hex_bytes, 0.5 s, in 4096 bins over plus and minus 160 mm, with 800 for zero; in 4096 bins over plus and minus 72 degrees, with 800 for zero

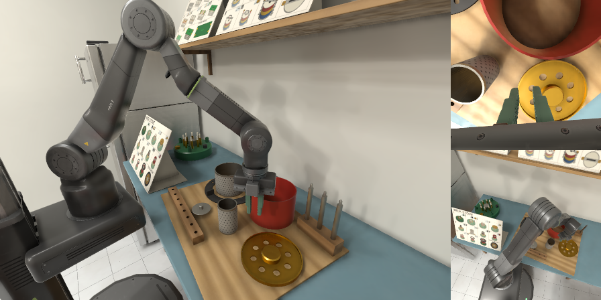R 69 401 496, 0 100 1, 96 0 -29, 20. Base. Camera 520, -2 39 92, 100 4 0

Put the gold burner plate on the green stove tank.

55BA93ADB800800800D1C800800800
